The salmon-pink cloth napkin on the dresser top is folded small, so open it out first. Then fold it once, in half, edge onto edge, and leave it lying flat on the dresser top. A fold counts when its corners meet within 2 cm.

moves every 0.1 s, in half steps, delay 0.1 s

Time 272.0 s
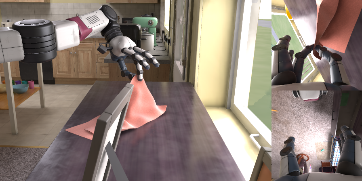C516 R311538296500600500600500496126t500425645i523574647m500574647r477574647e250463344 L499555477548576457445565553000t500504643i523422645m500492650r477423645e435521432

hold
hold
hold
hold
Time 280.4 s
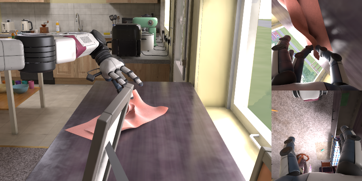C516 R311538296500600500600500496126t500425645i523574647m500574647r477574647e250463344 L493573486556571457478563574000t500505644i523422645m500492650r477423645e433529436

hold
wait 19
Lt500488494m500529483r500499500
L502500499t500497497i500493496m500517489r500492496
L500498497t500513501i500486492m500496496r500483491
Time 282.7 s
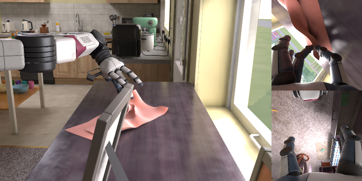C516 R311538296500600500600500496126t500425645i523574647m500574647r477574647e250463344 L493573486556571457478563574000t500505644i523422645m500492650r477422645e433529436

L500498497t500522502i500482489m500483497r500485491
L500498497t500524502i500483489m500482498r500487491
L502498499t500516501i500487490r500491493
L502498499t500507500m500493500r500491493
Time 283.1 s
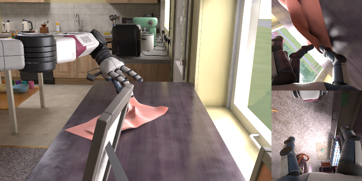C516 R311538296500600500600500496126t500425645i523574647m500574647r477574647e250463344 L493572485556571457478563574023t500521645i523405635m500480647r477406636e434529435

L500498497m500498500
hold
hold
hold
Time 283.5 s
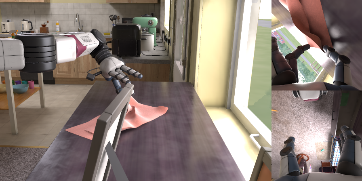C516 R311538296500600500600500496126t500425645i523574647m500574647r477574647e250463344 L493572485556571457478563574036t500528645i523398629m500474647r477397629e434529435

L495498504t500503500m500497500
L491494508
L485492510
L482490510
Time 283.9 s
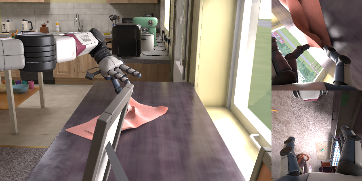C516 R311538296500600500600500496126t500425645i523574647m500574647r477574647e250463344 L491571486556571457478563574041t500530645i523398629m500472647r477397629e434529435

L479484510501496504500
L477476507501490510500
L479462497501478520500
L484450487499468530500
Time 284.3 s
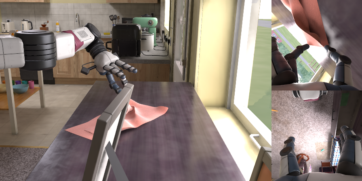C516 R311538296500600500600500496126t500425645i523574647m500574647r477574647e250463344 L487567488555574460471561573042t500530645i523398629m500471647r477397629e434527435

L492450475501462536500
L500460469501462536500
L505474462504460533500
L509484458506460532500
